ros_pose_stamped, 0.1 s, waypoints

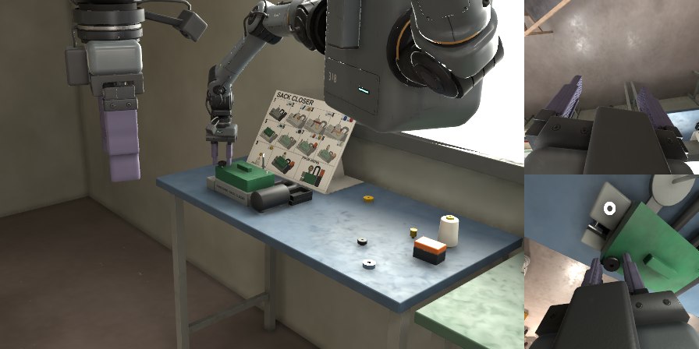R 129 -820 929, 0 0 -100, -90 44 -1, 36. L 541 374 1353, 0 0 -100, 0 -100 0, 94. Base. Camera 587 1011 1550, -29 -90 -33, -95 31 1
right_pose: {position: {x: 0.1293, y: -0.8202, z: 0.9288}, orientation: {x: -0.531, y: 0.848, z: -0.003, w: 0.001}}
right_gripper: {position: 0.0355}
left_pose: {position: {x: 0.5406, y: 0.3740, z: 1.3532}, orientation: {x: 1.000, y: 0.000, z: 0.000, w: 0.000}}
left_gripper: {position: 0.0940}
base: {forward: 0.0000, left: 0.0000, turn_left: 0.000}

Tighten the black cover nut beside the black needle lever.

right_pose: {position: {x: 0.1297, y: -0.8210, z: 0.9285}, orientation: {x: -0.529, y: 0.849, z: -0.003, w: 0.001}}
right_gripper: {position: 0.0000}
left_pose: {position: {x: 0.5404, y: 0.3740, z: 1.3534}, orientation: {x: 1.000, y: 0.000, z: 0.000, w: 0.000}}
base: {forward: 0.0005, left: -0.0004, turn_left: -0.001}
